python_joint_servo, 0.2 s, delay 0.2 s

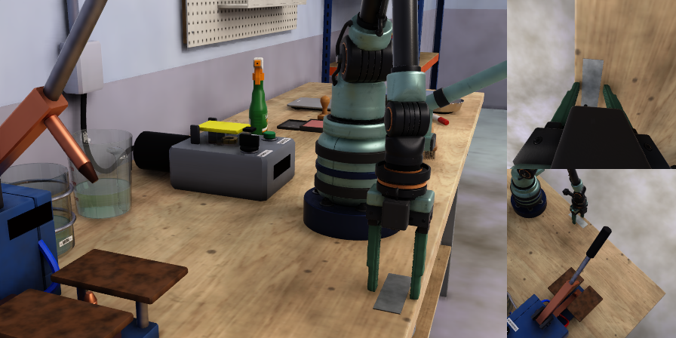R joints -26 21 142 17 27, 239 118 12, 0 0 -100, -1 -100 0, 46. Camera 992 228 401, -88 -37 -29, -39 92 0
arm.servo_j([-0.458, 0.372, 2.474, 0.300, 0.465])
arm.gripper.move(0.046)

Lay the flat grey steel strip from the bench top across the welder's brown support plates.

arm.servo_j([-0.458, 0.377, 2.471, 0.297, 0.473])
arm.gripper.move(0.001)
